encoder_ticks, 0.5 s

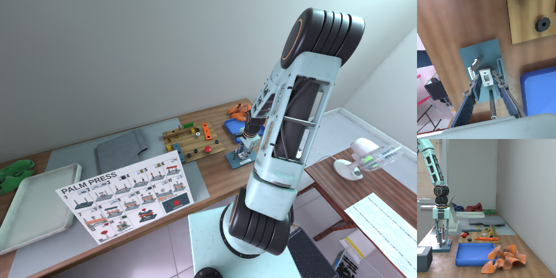R joints 34 37 9 123 -15 21 -114, 388 -170 53, 0 0 -100, 98 20 0, 30. Torso joints 405. Base. Camera -6 119 736, 62 -13 -78, -21 -98 0
2430,2468,2152,3449,1879,2286,753,30,405,0,0,2048

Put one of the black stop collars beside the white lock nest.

2441,2442,2164,3452,1884,2308,748,34,405,0,0,2048
